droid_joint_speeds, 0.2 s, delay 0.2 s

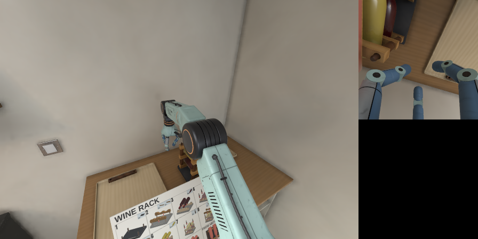R joints 6 43 54 0 76 -86, 650 -71 253, 5 -1 -100, 17 98 0, 47, tips 0 -23 147, 30 18 147, -31 18 147. Torso joints 321. Base. Camera 50 168 743, 80 -41 -44, -45 -89 0

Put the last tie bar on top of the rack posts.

[-0.17, 0.18, -0.10, -0.05, -0.08, -1.10, 0.67, 0.000, 0.000, 0.000, 0.000, 0.000, 0.000, 0.000, 0.000, 0.000, 0.000, 0.000, 0.000, 0.00]
